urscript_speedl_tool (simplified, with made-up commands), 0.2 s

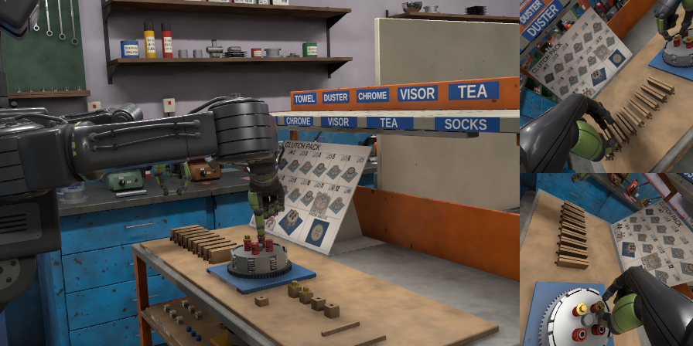R -10 287 1169, 0 100 0, 6 0 100, 8, tips 15 30 124, 15 63 125, 6 43 74, -10 41 66, -22 40 59. L -242 226 1397, -1 100 -2, -97 -2 -26, 21, tips 15 -29 125, 24 -65 126, 6 -64 125, -10 -41 66, -21 -39 59. Base. Camera 398, -1 14 99, 100 5 0

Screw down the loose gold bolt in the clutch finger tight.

right: speedl(in_tool([0.002, 0.002, -0.001, 0.01, -0.01, -1.43]), a=5)
right: rq_move(235)
right: set_thumb([0.000, 0.000, 0.000])
right: set_index([0.000, 0.000, 0.000])
right: set_middle([0.000, 0.000, 0.000])
right: set_ring([0.000, 0.000, 0.000])
right: set_little([0.000, 0.000, 0.000])
left: speedl(in_tool([0.000, 0.000, 0.000, 0.00, 0.00, 0.00]), a=5)
left: rq_move(199)
left: set_thumb([0.000, 0.000, 0.000])
left: set_index([0.000, 0.000, 0.000])
left: set_middle([0.000, 0.000, 0.000])
left: set_ring([0.000, 0.000, 0.000])
left: set_little([0.000, 0.000, 0.000])
set_base([0.000, 0.000, 0.00])
